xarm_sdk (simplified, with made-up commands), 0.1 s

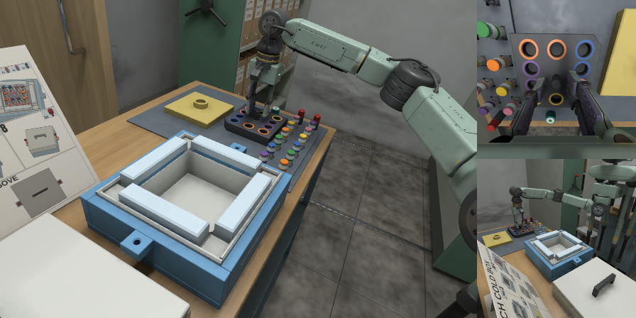R 770 -316 873, 0 0 -100, 100 0 0, 38. Base. Camera 488 452 1260, 31 -75 -58, -87 -47 13
arm.set_servo_cartesian([770.5, -315.8, 872.9, 180.0, -0.1, 90.1])
arm.set_gripper_position(267)
base.move(0.0, 0.0, 0.0)

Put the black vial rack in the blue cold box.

arm.set_servo_cartesian([770.6, -315.8, 860.8, 179.9, -0.1, 90.1])
arm.set_gripper_position(76)
base.move(0.1, 0.0, 0.0)
